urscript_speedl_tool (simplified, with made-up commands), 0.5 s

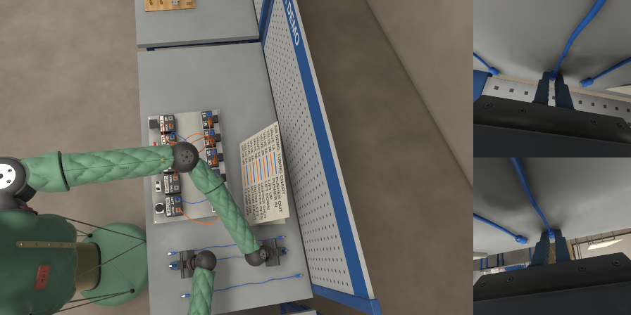R -196 1428 -36, -70 70 -9, 13 0 -99, 11. L 299 1428 28, 70 70 9, -13 -1 99, 11. Base. Camera 2295, 6 95 32, 100 -6 0

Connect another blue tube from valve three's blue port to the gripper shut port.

right: speedl(in_tool([-0.064, -0.007, -0.061, -0.01, 0.12, -0.02]), a=5)
right: rq_move(254)
left: speedl(in_tool([-0.057, 0.009, -0.071, -0.03, 0.11, -0.05]), a=5)
left: rq_move(254)
set_base([0.000, 0.000, 0.000])
